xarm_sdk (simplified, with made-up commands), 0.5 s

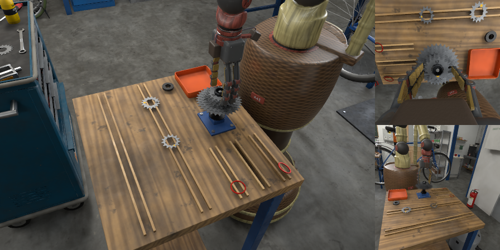R 439 -7 136, 0 0 -100, -37 -93 0, 81. Base. Camera 1000 391 668, -51 -48 -71, -71 71 3
arm.set_servo_cartesian([438.7, -6.6, 136.1, 179.9, 0.1, -21.8])
arm.set_gripper_position(519)
base.move(0.0, 0.0, 0.0)

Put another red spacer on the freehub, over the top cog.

arm.set_servo_cartesian([447.6, 5.7, 169.9, 179.8, 0.1, -26.7])
base.move(0.2, 0.0, 0.0)
